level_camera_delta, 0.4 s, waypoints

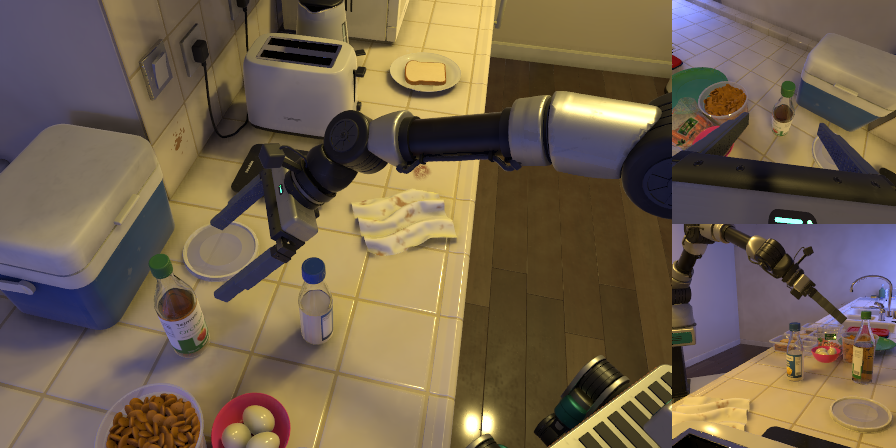R -172 625 497, -73 67 -14, -19 0 98, 128. Camera 853, 0 75 67, 100 1 0

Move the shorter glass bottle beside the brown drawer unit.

done
